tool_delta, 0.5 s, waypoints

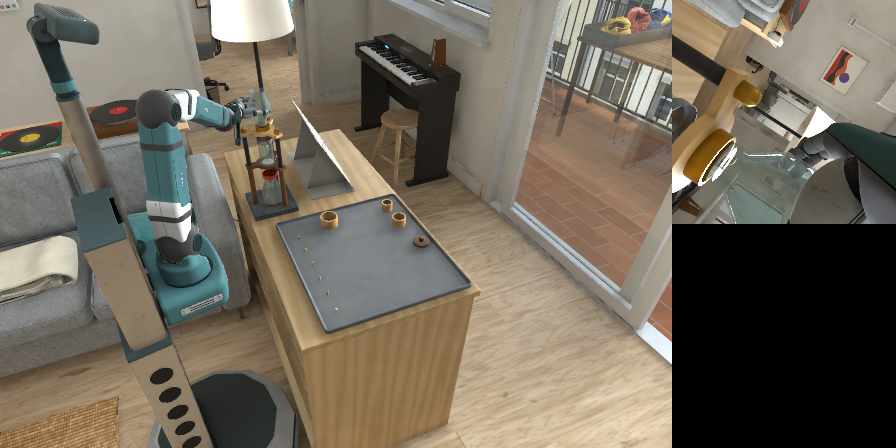R -292 677 1543, 74 22 64, -65 -1 76, 76, tips 16 2 125, 22 94 126, 5 93 126. Base. Camera 1094, -2 62 79, 100 4 0

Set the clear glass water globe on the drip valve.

R503500501500499500486t501522500i499486501m499491499 B500500500
